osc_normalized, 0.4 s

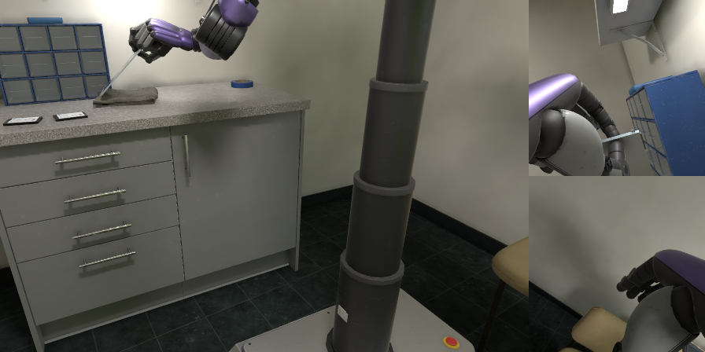R 661 75 1328, 0 0 -100, 100 0 0, 168, tips 26 -19 216, 37 182 218, 7 183 219, -22 184 213, -49 181 180. L -386 1017 1094, -67 44 -59, 68 4 -74, 0, tips 29 -76 194, 31 -101 198, 11 -79 110, -18 -75 98, -39 -73 89. Camera -663 -636 1231, 43 82 -39, 89 -46 0

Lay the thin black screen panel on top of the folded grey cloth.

[0.000, 0.000, 0.000, 0.000, 0.000, 0.000, -1.00, 0.000, 0.000, 0.000, 0.000, 0.000, 0.000, 0.000, 0.000, 0.000, 0.000, 0.000, 0.000, 0.000, 0.000, 0.000, 0.037, -0.040, -0.099, 0.007, 0.086, 0.040, 1.00, 0.000, 0.000, 0.000, 0.000, 0.000, 0.000, 0.000, 0.000, 0.000, 0.000, 0.000, 0.000, 0.000, 0.000, 0.000]
